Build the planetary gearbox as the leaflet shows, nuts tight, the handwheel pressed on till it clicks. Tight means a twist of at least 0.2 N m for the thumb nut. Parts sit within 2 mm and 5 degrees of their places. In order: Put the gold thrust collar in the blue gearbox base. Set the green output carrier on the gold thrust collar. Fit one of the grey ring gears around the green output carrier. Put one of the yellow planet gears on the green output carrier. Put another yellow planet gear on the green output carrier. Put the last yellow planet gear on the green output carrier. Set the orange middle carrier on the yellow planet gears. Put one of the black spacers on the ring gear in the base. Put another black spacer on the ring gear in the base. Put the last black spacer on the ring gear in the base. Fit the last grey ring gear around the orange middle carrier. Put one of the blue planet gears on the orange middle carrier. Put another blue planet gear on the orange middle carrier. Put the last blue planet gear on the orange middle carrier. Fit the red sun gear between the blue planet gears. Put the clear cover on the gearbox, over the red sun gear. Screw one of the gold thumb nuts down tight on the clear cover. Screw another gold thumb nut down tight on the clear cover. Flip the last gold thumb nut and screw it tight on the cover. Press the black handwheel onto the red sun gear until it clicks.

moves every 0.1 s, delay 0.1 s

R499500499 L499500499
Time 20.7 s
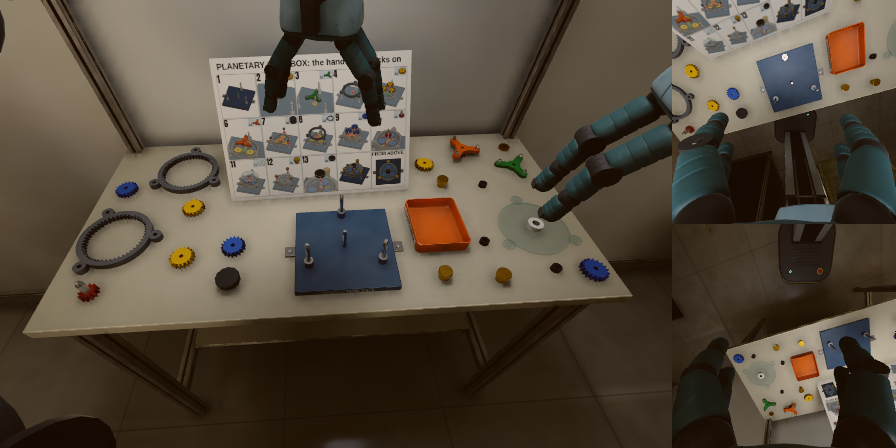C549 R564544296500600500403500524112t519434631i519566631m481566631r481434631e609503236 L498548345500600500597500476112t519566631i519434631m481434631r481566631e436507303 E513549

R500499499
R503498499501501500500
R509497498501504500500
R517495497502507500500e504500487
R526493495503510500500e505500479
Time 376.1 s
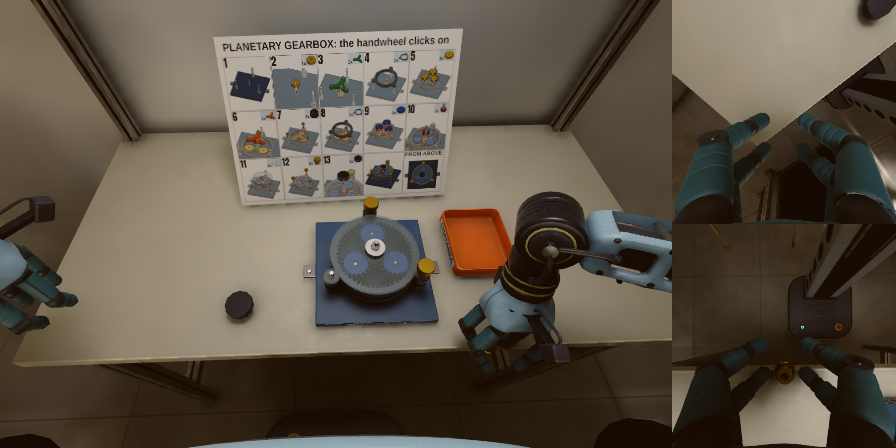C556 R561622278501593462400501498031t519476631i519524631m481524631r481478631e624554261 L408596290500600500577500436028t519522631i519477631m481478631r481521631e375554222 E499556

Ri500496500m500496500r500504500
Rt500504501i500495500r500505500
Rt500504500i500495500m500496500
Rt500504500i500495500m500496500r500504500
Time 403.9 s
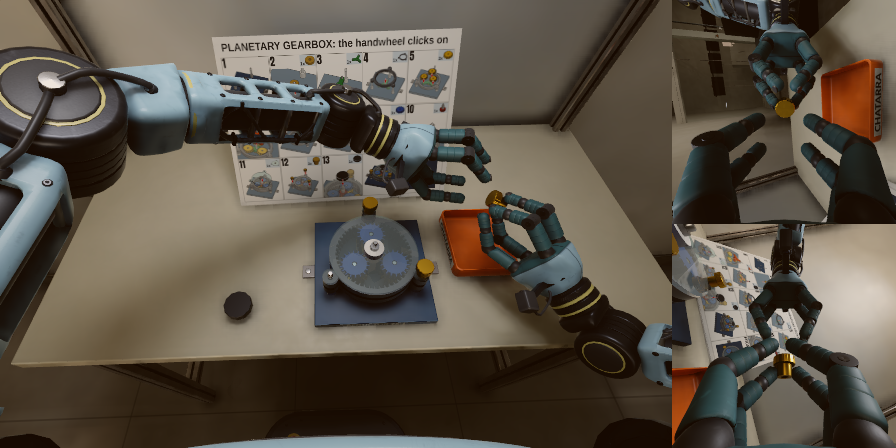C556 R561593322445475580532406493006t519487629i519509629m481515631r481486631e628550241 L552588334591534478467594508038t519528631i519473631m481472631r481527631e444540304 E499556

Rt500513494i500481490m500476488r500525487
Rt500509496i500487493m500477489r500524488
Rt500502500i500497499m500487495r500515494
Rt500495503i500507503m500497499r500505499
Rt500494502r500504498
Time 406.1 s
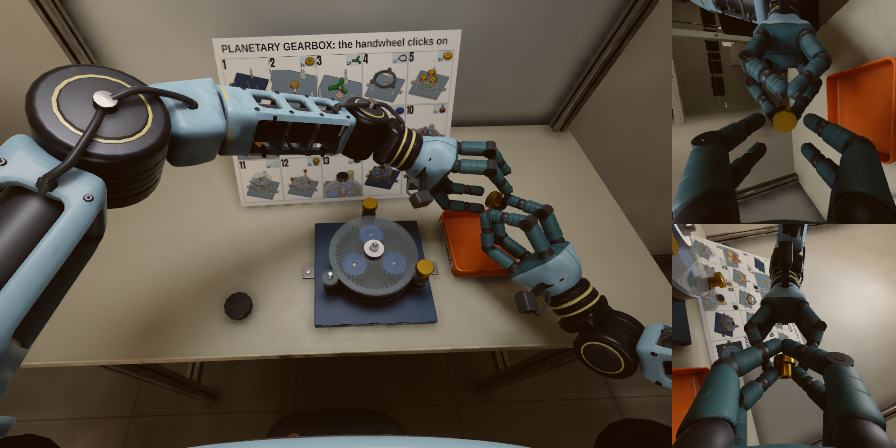C556 R561593322445475580532406493000t519492628i519503627m481514630r481487631e628551241 L560592332591534478467594508038t519528631i519473631m481472631r481527631e452543303 E499556

Ri500506502
Rt500504498i500494497m500487495r500514494
Rt500512495i500483492m500478490r500523489
Rt500514494i500480490m500475488r500525487
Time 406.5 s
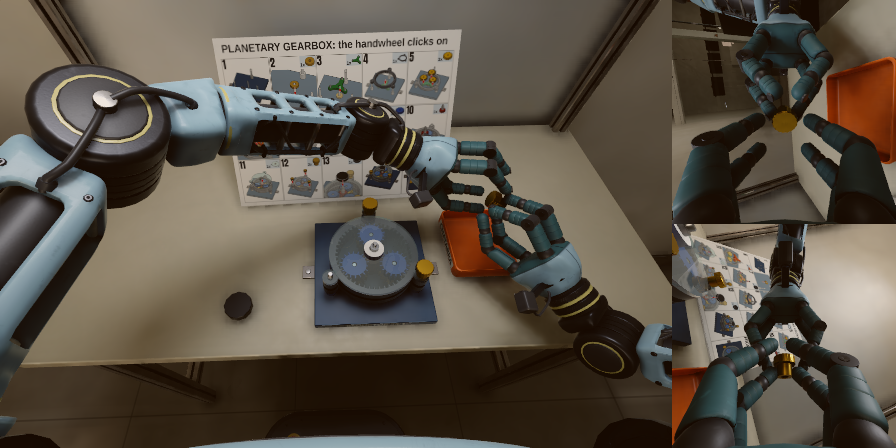C556 R561593322445475580532406493006t519487630i519509629m481515631r481487631e628551241 L560592332591534478467594508038t519528631i519473631m481472631r481527631e452543303 E499556

Rt500509496i500486493m500477489
Rt500502499i500497498m500486494r500514493
Rt500495502i500507503m500497499r500505498 Lt500494500i500508500m500507500r500493500
Rt500495502i500508503r500504498 Lt500489500i500512500m500512500r500488500
Rm500497499 Lt500489500i500513500r500488500
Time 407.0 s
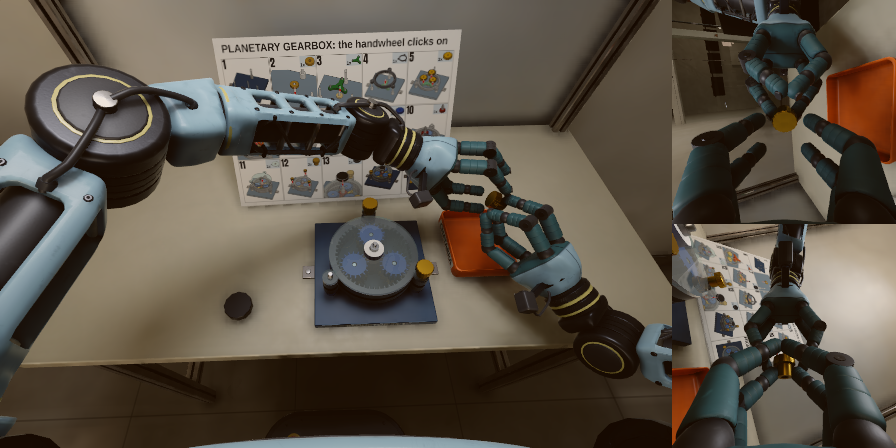C556 R561593322445475580532406493000t519491628i519504627m481515631r481487631e628551241 L560592332591534478467594508037t519527631i519474631m481473631r481527631e452543303 E499556

Rt500501499i500498499m500491496r500510496 Lt500489500i500506500m500511500r500489500
Rt500509496i500487493m500482492r500519491 Lt500502500i500500499m500505500r500495500
Rt500514494i500480489m500476488r500525487 Lm500505500r500496500
Rt500511495m500476488 Lt500495498i500511496m500504498r500495498
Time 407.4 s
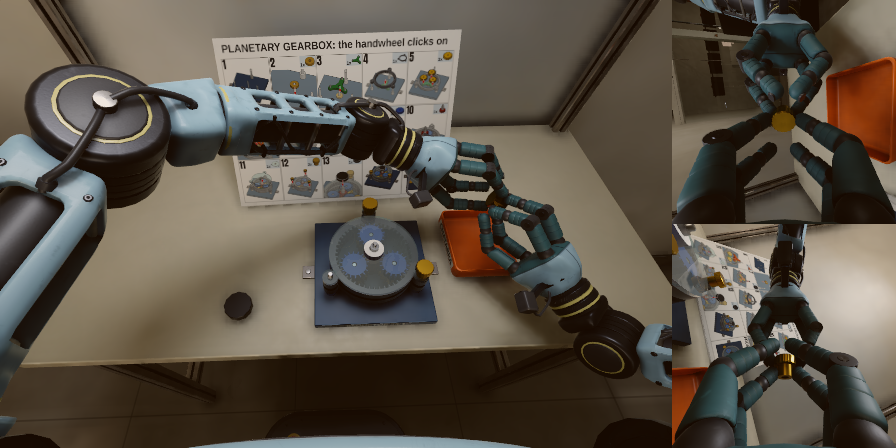C556 R562593322445475580532406493000t519490628i519506628m481515630r481487630e628551241 L560592332591534478467594508023t519519632i519480632m481485631r481514631e452543303 E499556

Rt500506498i500491496m500481492r500520491 Lt500487496i500519493m500512494r500487494
Rt500499501i500500501m500490497r500510496 Lt500482493i500526489m500519490r500480489
Rt500494502i500507503m500497499r500504499 Lt500483494i500526489r500483491
Rr500504499 Lm500512494r500488493
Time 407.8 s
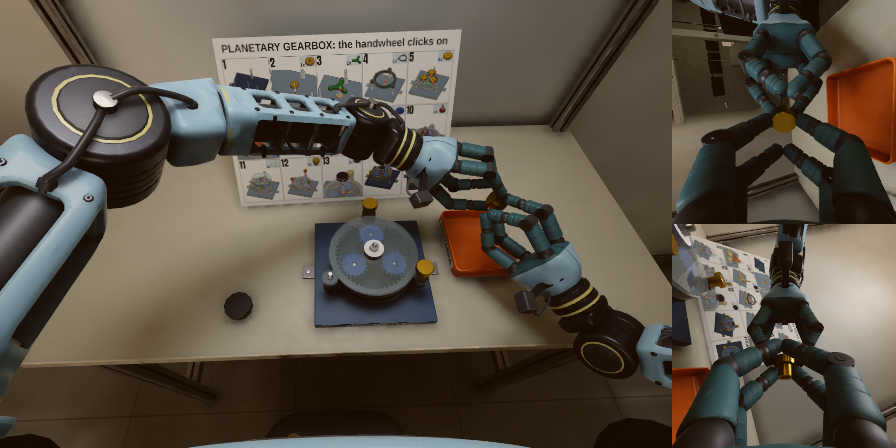C556 R561593322445475580532406493000t519492628i519504627m481515630r481487630e628551241 L560592332591534478467594508020t519519631i519482631m481493627r481505628e452543303 E499556

hold
Rt500505498i500493497m500486495r500514494 Li500525489
Rt500512495i500483491m500478489r500523488
Rt500514494i500481490m500476488r500525487
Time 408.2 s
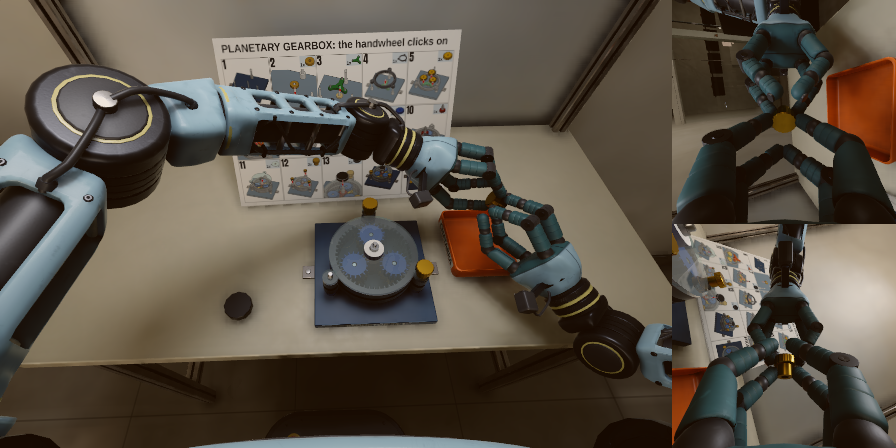C556 R561593322445475580532406493005t519488629i519509629m481515631r481487631e628551241 L560592332591534478467594508020t519518631i519482631m481494627r481505627e452543303 E499556

Rt500509496i500486492
Rt500502499i500496498m500486494r500515493
Rt500495502i500506502m500496498r500506498
Rt500494502i500507503m500497499r500504499
hold
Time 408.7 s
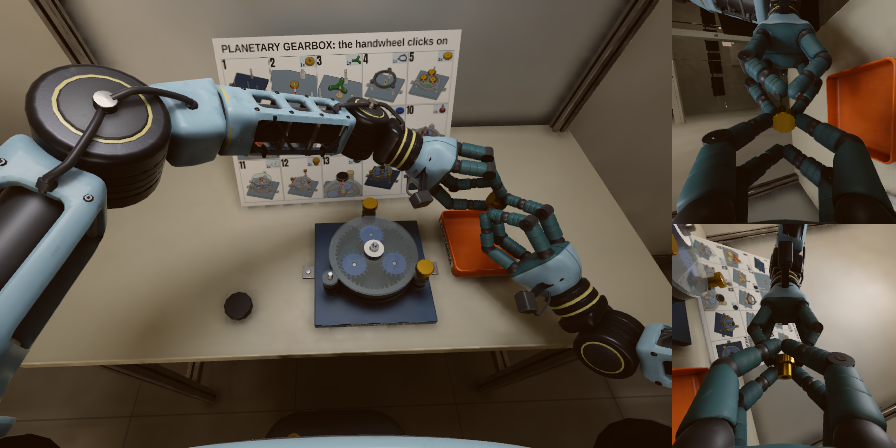C556 R561593322445475580532406493000t519490628i519505627m481515630r481487631e628551241 L560592332591534478467594508020t519518631i519482631m481494627r481505627e452543303 E499556

Rt500504499i500495498m500487496r500513495
Rt500512495i500484492m500478490r500522489
Rt500514494i500481490m500476488r500525487
Rt500510495
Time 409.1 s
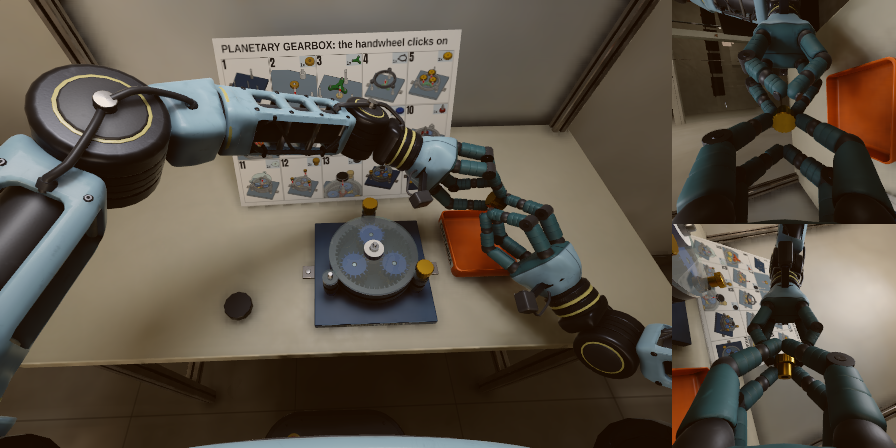C556 R561593322445475580532406493000t519492628i519504627m481514630r481487631e628551241 L560592332591534478467594508020t519518631i519482631m481494627r481505627e452543303 E499556

Rt500504498i500493496m500483492r500518491
Rt500497501i500503501m500493497r500509497
Rt500494502i500508503m500497499r500504499
Rm500497499
Rt500498501i500503501m500494498r500506497
Rt500507498i500491496m500485494r500516493
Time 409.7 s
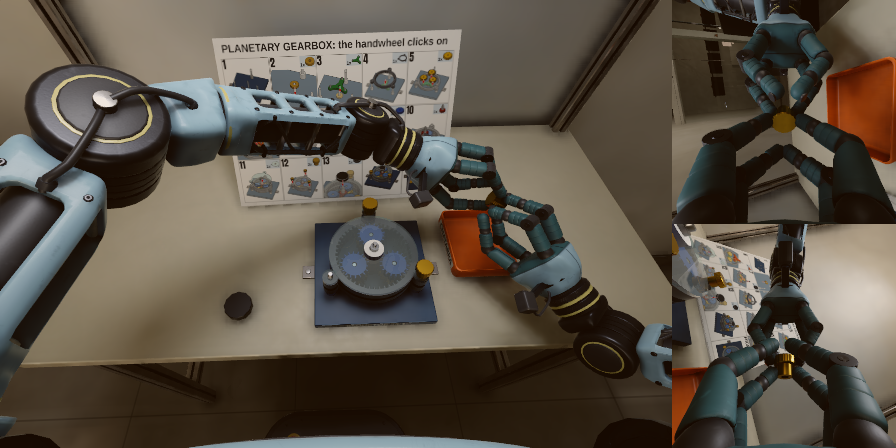C556 R561593322445475580532406493006t519487629i519509629m481516631r481486631e628551241 L560592332591534478467594508020t519518631i519482631m481494627r481505627e452543303 E499556

Rt500514494i500480489m500476488r500525487
Rt500513494m500476488r500525487
Rt500507496i500489494m500479490r500521489
Rt500497500i500503500m500491496r500508495
Rt500487503i500516504m500503500r500495500
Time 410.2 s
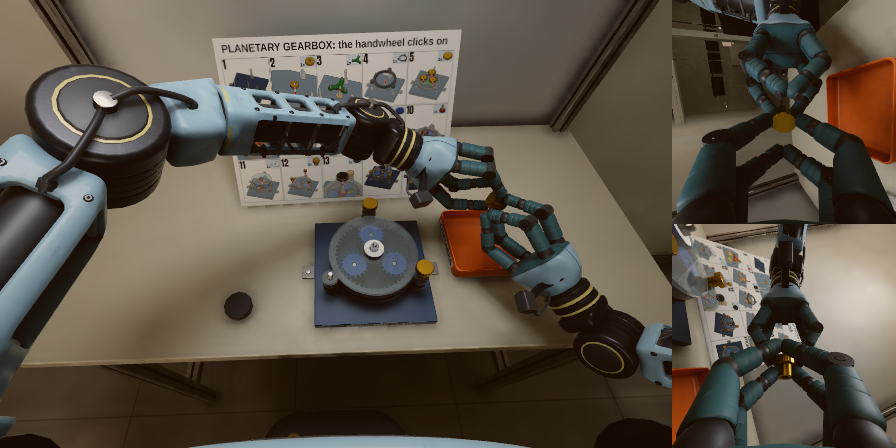C556 R561593322445475580532406493000t519492628i519504626m481515630r481487630e628551241 L560592332591534478467594508020t519518631i519482631m481494627r481505627e452543303 E499556

Rt500484504i500520505m500507501r500491501
R499499498t500488503m500508501r500491501
Rm500508501 L499499499
Ri500504501m500507501
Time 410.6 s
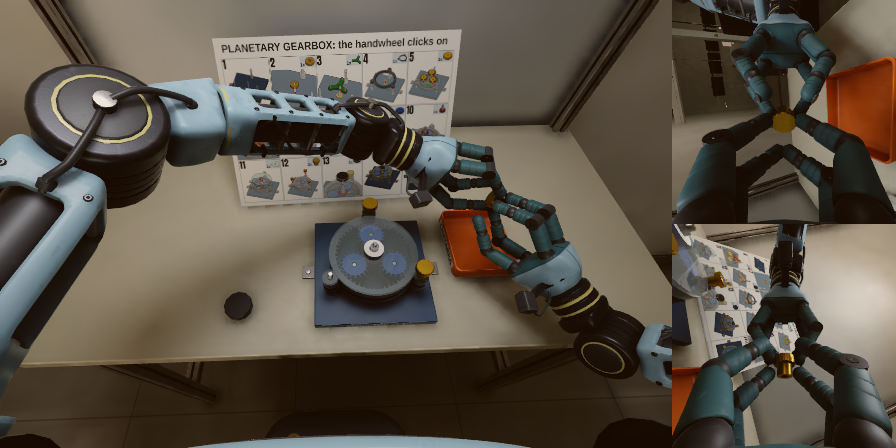C556 R562594321445475580532406493027t519478631i519521631m481518630r481480631e628551241 L560592332591534478467594508020t519518631i519482631m481494627r481505627e452543303 E499556

Ri500501500m500507501r500499500
Rt500501500m500507501
hold
Ri500499500m500508502
hold
Rm500508502
Rm500508502
Rm500508502 L499500499
R502498499m500509502 L496499499
R506499498 L493498500
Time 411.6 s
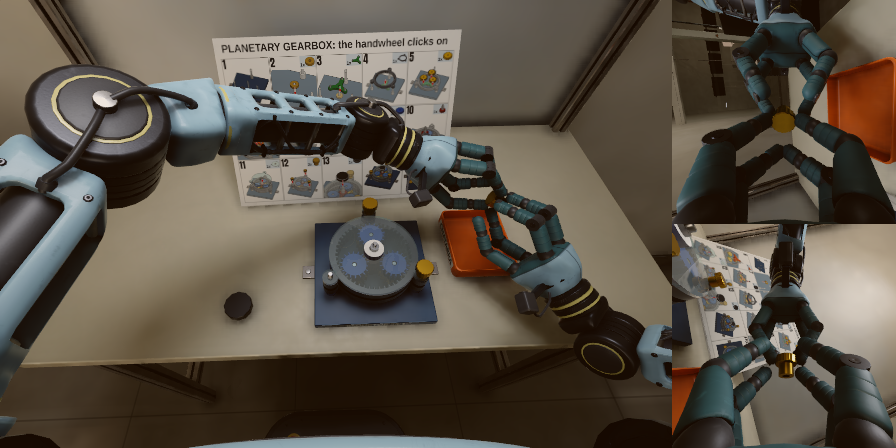C556 R562594321445475580533406493028t519478631i519522631m481520630r481478631e628550241 L560591332591534478467594508020t519518631i519481631m481494627r481505627e452543303 E499556

R513500495m500503501 L486495500
R520501492499500499500m500496499e500492482 L479493499501500502500
R527500488492500494500m500494499e500483463 L471491496503501507500
R531498485484500489500 L465490494505503513500
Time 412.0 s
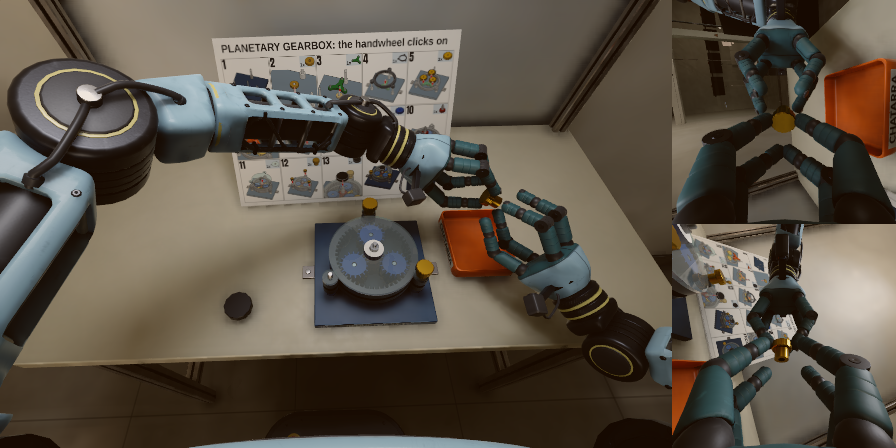C556 R565593320445475580532406493028t519478631i519522631m481527632r481478631e628549238 L557591332591534478467594508020t519518631i519482631m481494627r481505627e449541303 E499556

R533497482475500482500 L461489491507504518500
R535496481468500478500 L459490488508504521500
R535497481464501474500 L459491486508504523500
R536497481463501473500 L459493485508505523500
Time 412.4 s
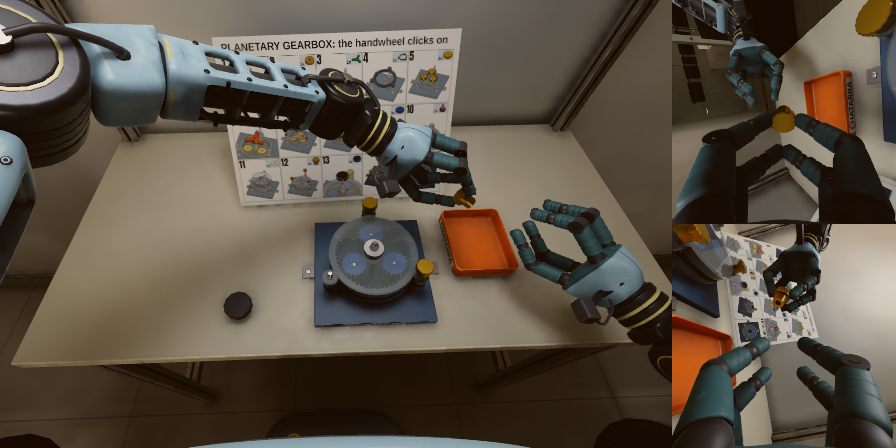C556 R575593316442503582517403516027t519478631i519522631m481522631r481478631e625537220 L545588330584550478452586516020t519518631i519482631m481494627r481505627e443527301 E499556

R535497482463501473500 L459495484508505523500t500485495i500527488
R532497482463501474500 L460497483508505523500
R526498484466500476500 L463498483507504522500e504462477
R520499485469500479500e453430547 L467499484507504520500
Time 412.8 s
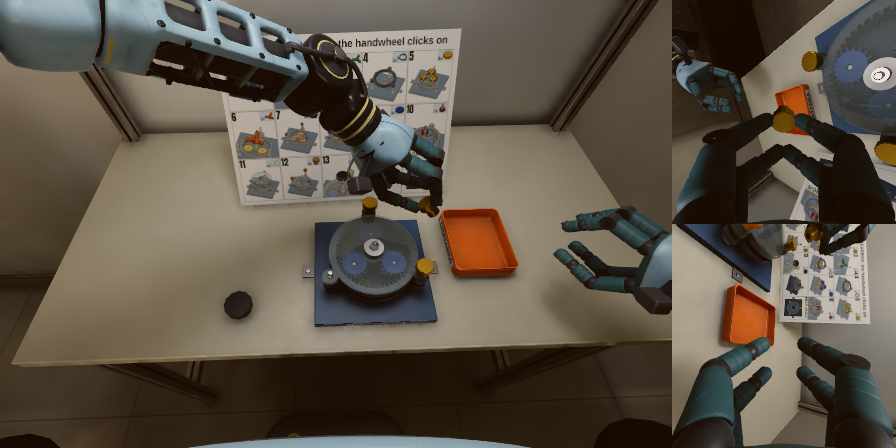C556 R588594309452552571490417554027t519478631i519522631m481522631r481478631e615510217 L532587325568571480434570526020t519518631i519482631m481494627r481505627e442511295 E499556

R517500486472499481500e465457531 L470500485506504518500
R518500486473499481500e480479513 L472501485506504517500
R521499485473500481500e492493503 L472502484506504517500
R524499485472501480500e497496507 L471504481507504519500
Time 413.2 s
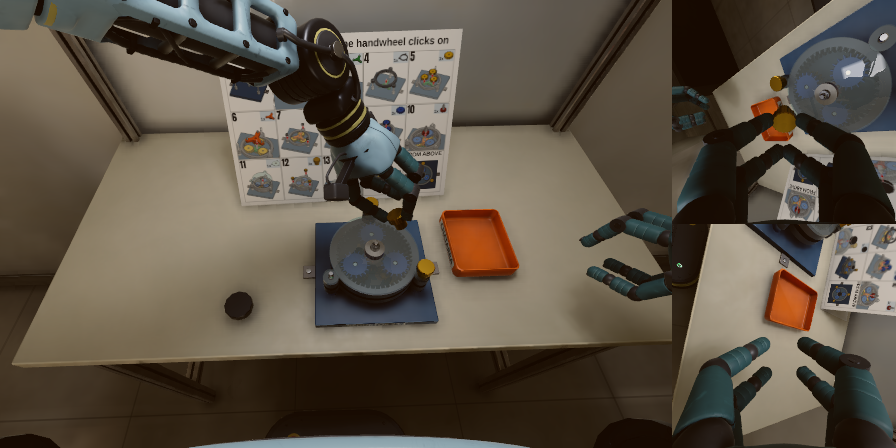C556 R595594304466581547473444578027t519478631i519522631m481522631r481478631e603493227 L522587321551584484422553533020t519518631i519483631m481494627r481505627e443501287 E499556

R526500484471501479500e498495517 L468506480507504521500e515477475
R523501485473501479500e497495524 L466510480508504522500e517480476
R520501487476501481500e497495526 L466514480508504522500e516485480
R515500490481501485500e497497523 L470517482508504521500e518490484
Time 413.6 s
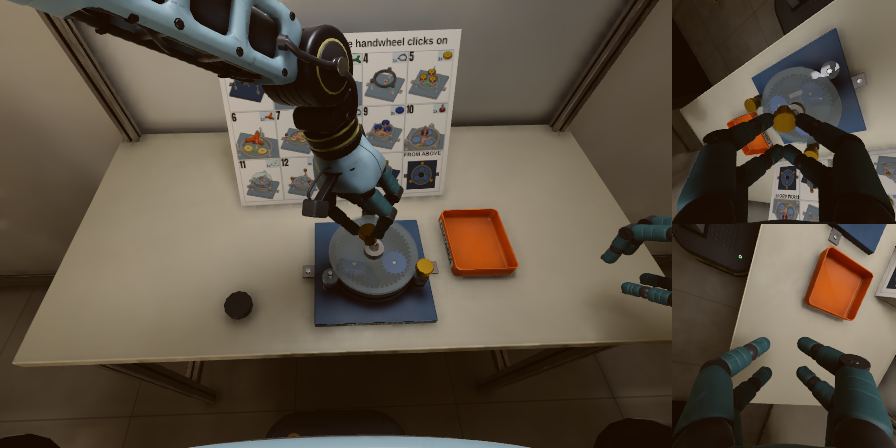C556 R603595299486597519464477591027t519478631i519522631m481522631r481478631e601491231 L512589315531594489415533540020t519518631i519483631m481494627r481505627e447493280 E499556

R510500492487501490500e498498518 L476519484507504519500e519495490
R506500495492501494500e499499512 L483520487506503517500e520500495
L489519491505502514500
L493516494503502510500
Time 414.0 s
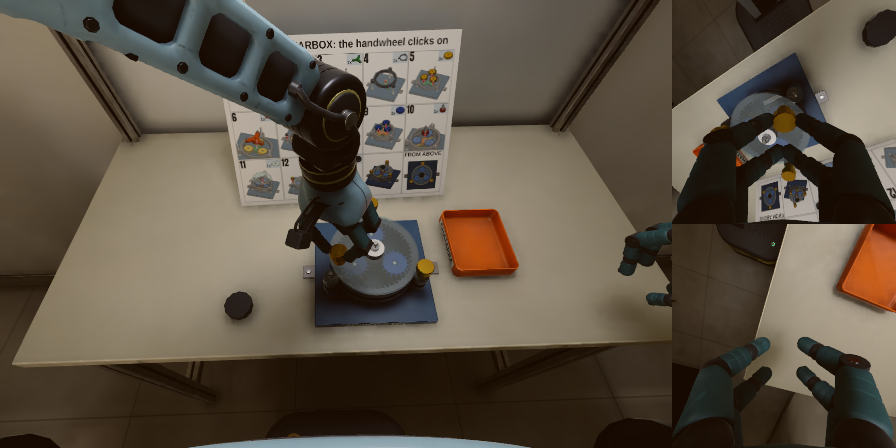C556 R607596296500600501464499593027t519478631i519522631m481522631r481478631e601490237 L503596310510599497412511546020t519518631i519483631m481494627r481505627e453491275 E499556

L497511496502501507500e512505502
L498507497e505505505
L499504498e500504506
Le498503505
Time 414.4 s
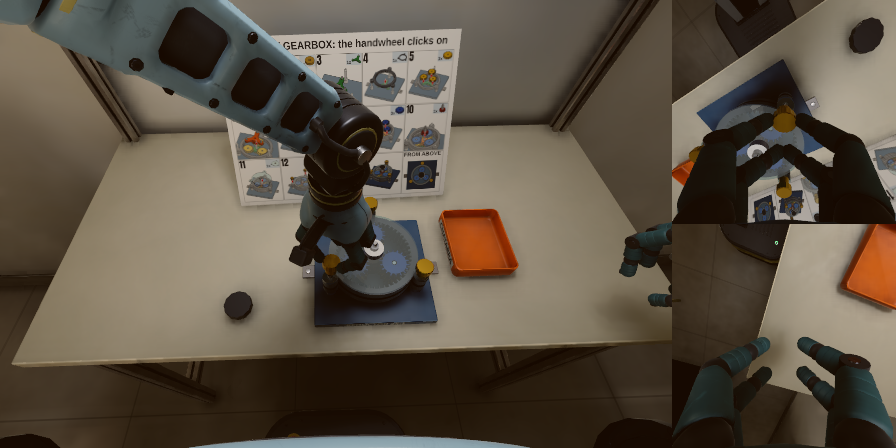C556 R608596295501600500464501593027t519478631i519522631m481522631r481478631e600490238 L502600309500600500412500547020t519518631i519482631m481494627r481505627e457492276 E499556

hold
hold
hold
hold
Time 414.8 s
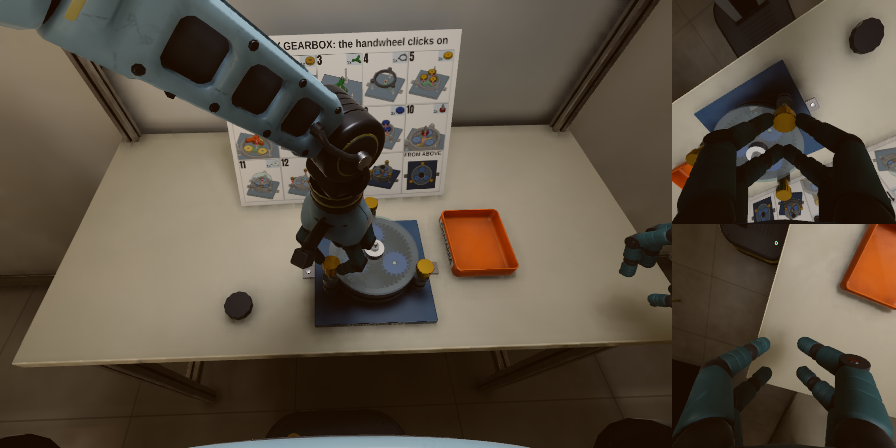C556 R608596295501600500464500593027t519478631i519522631m481522631r481478631e600490238 L502601309500600500412500547020t519518631i519482631m481494627r481505627e457493277 E499556

L499499499503501499500
L498499498506501498500e499495494
L497498497509500497500
L497497496511500496500e498490487
L497499496509500496500
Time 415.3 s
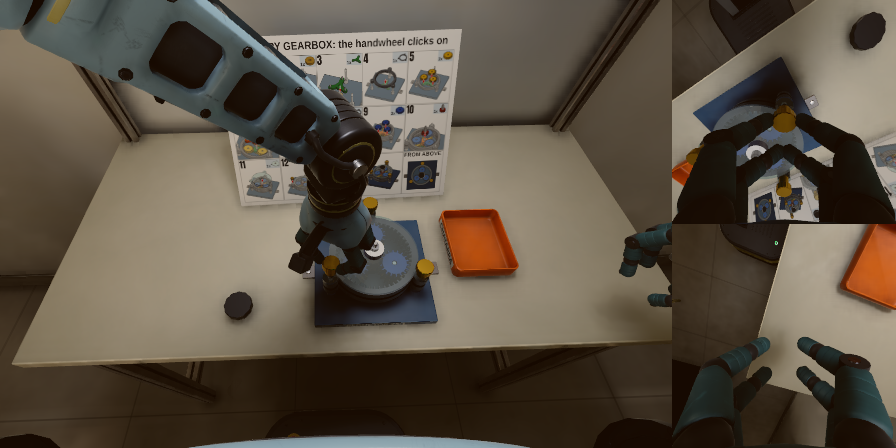C556 R608596295500600500464500593027t519478631i519522631m481522631r481478631e600490238 L501601309502600505412499548020t519518631i519482631m481494627r481505627e456491275 E499556

L499502497
R499499499 L499505498
L499507499e501504505
L499507499e500505506
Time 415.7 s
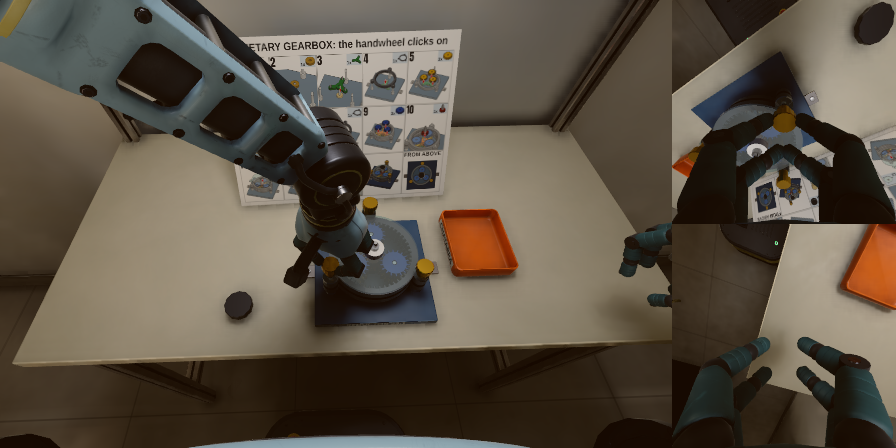C556 R608596296500600500464500593027t519478631i519522631m481522631r481478631e601490238 L501601309505599513412498548020t519518631i519482631m481494627r481505627e457489272 E499556

L499507499e500505507
L499506499e501504506
Le501503504
L499502499
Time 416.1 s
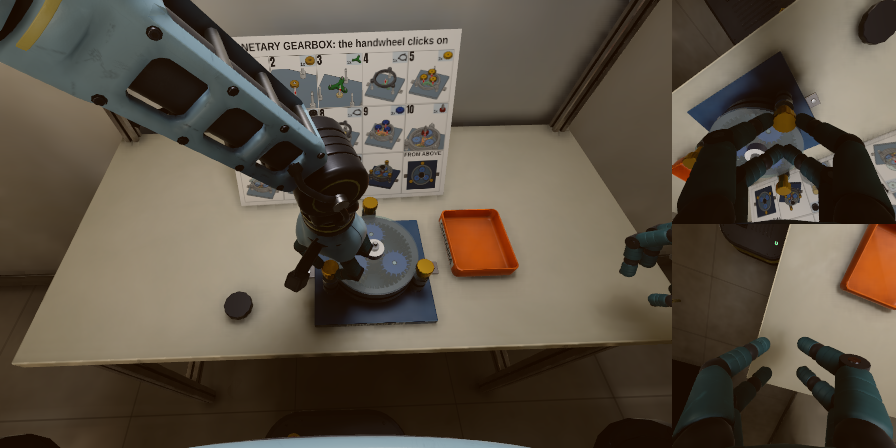C556 R608596295501600500464500593027t519478631i519522631m481522631r481478631e600490238 L501604308505599512412498548020t519518631i519482631m481494627r481505627e457491274 E499556

L499499499
hold
hold
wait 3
L501501499494511503500
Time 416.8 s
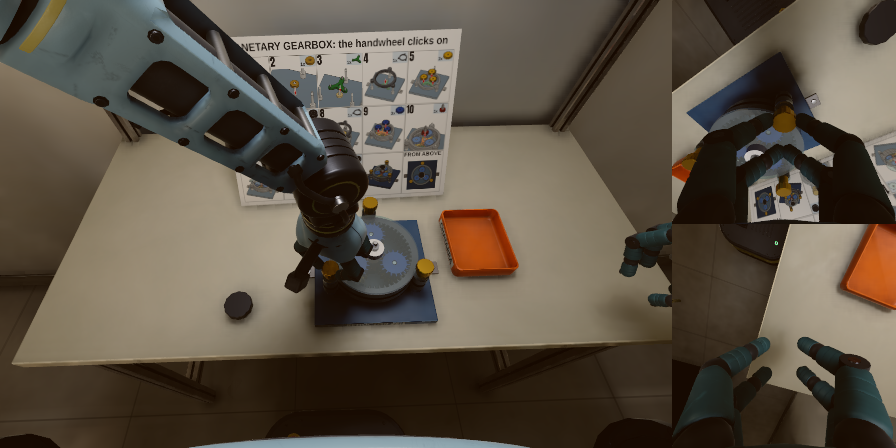C556 R608596295500600500464500593027t519478631i519522631m481522631r481478631e600490238 L501604308505599513412498548020t519518631i519482631m481494627r481505627e457491274 E499556

L503503499488524506500t500483493i500528486m500513493r500487493
L505503497489544507500
L505502494493560505500r500486493
L504501490498572502500m500514493r500486492
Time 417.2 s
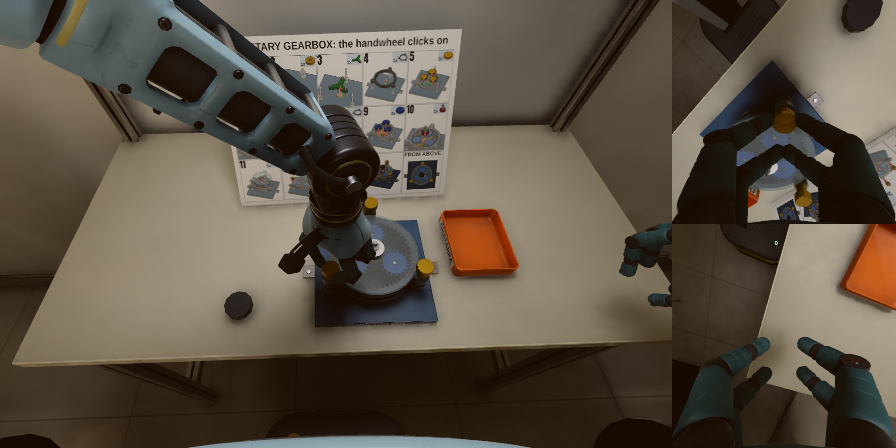C556 R608596295501600500464500593027t519478631i519522631m481522631r481478631e601490238 L502604308501600502430499571019t519518631i519483631m481494627r481505627e453495281 E499556

L503501488500577501500t500482493i500529485m500515492r500485491
L500501487500578500500
L498501487500578500500i500530485r500484491
L495501487500578500500m500516491
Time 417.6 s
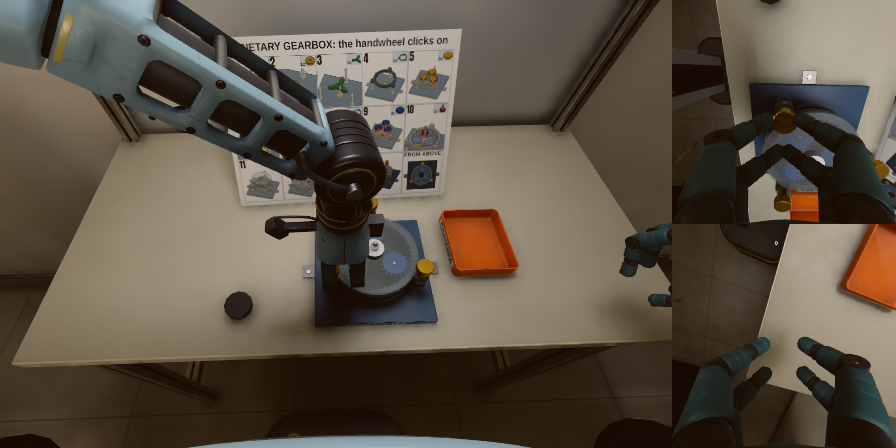C556 R608596295500600500464500593027t519478631i519522631m481522631r481478631e600490238 L503605304500600500518500598019t519518631i519483631m481494627r481505627e445502288 E499556

L493501488500578500500
L491501490500578500500e479515511
L489501491500578500500
L488501493500578500500
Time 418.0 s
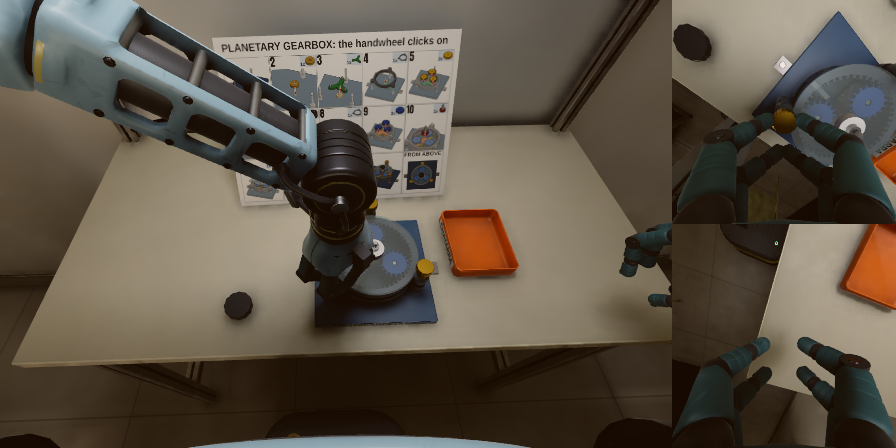C556 R608596295500600500464500593027t519478631i519522631m481522631r481478631e600490238 L501605301500600500581500559019t519518631i519483631m481494627r481505627e439506291 E499556

L487501496500578500500
L487501499500578500500
L487501501500578500500e480517506
L488501503501578500500e483515504
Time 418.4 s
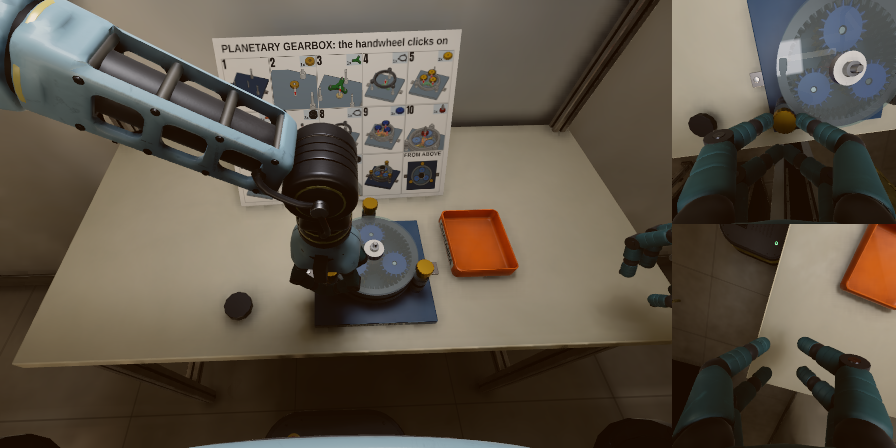C556 R608596295500600500464500593027t519478631i519522631m481522631r481478631e600490238 L498605301501600500597499476019t519518631i519483631m481494627r481505627e432512294 E499556

L489501505501578501500
L491501507501578501500
L493501509500578501500
L495501510500578501500e492517505
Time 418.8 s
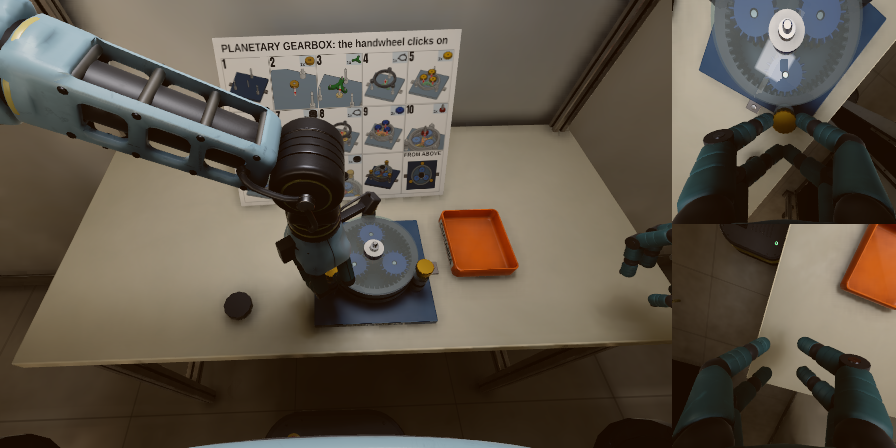C556 R608596295500600500464500593027t519478631i519522631m481522631r481478631e600490238 L495605303500600501544500410019t519518631i519483631m481494627r481505627e426516296 E499556

L498501510500578500500e495515505
L500501510501578500500e500514505
L503501509501577500500e501513505
L504501507501568500500
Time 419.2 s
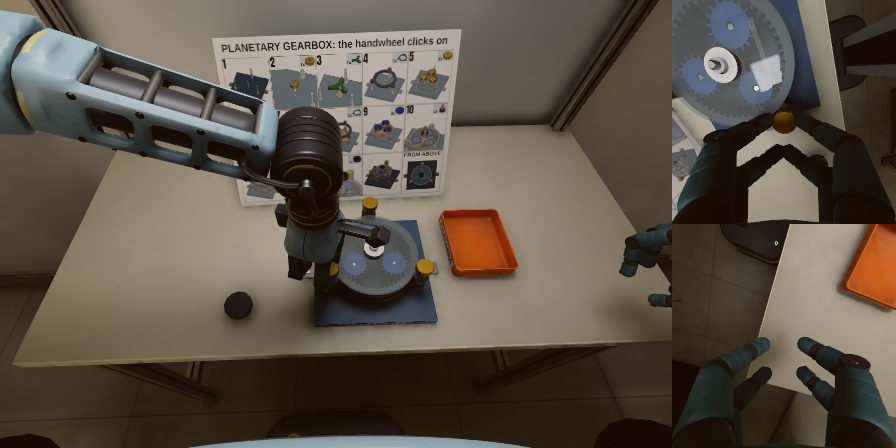C556 R608596295500600500464500593027t519478631i519522631m481522631r481478631e600490238 L495605307501600500460500408019t519518631i519483631m481494627r481505627e424522297 E499556

L504501505501556500500
L502501503500536500500
hold
hold
